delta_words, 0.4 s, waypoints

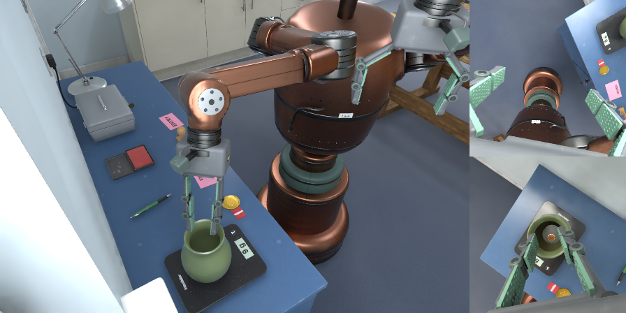R -69 557 397, -6 94 -33, -98 0 18, 39. L 308 348 514, 0 100 0, -97 0 24, 138. Camera 765, 0 68 73, 100 0 0

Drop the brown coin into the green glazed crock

R left 23 up 42 away 45 tipaway 0 open 24 L right 0
